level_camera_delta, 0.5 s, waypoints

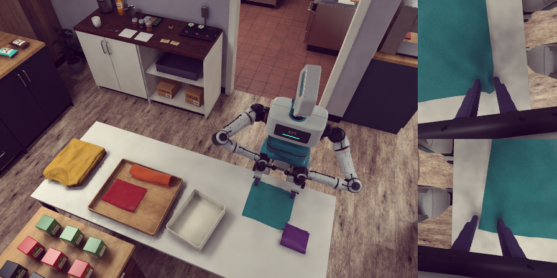R 322 1708 1039, 0 100 0, -40 0 -92, 46. L 544 1708 937, 0 100 -1, 40 1 92, 31. Base. Camera 1721, 0 77 64, 100 1 0

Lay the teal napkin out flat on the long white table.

R496503490501500500471 L496504491501500499485 B500500500
